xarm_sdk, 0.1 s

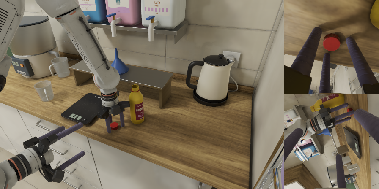R 344 304 140, 14 97 -21, 47 -25 -85, 116. L 350 508 15, 0 0 -100, 86 50 0, 60. Camera 760 21 599, -39 73 -56, 89 45 -4
right.set_servo_cartesian([344.1, 303.5, 140.4, -103.6, -29.5, -1.2])
right.set_gripper_position(850)
left.set_servo_cartesian([350.3, 508.5, 15.3, -179.9, 0.0, 120.2])
left.set_gripper_position(439)

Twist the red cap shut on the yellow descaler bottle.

right.set_servo_cartesian([344.4, 303.8, 140.2, -103.7, -29.4, -1.2])
left.set_servo_cartesian([350.4, 508.8, 15.3, -179.9, 0.0, 120.2])
left.set_gripper_position(146)
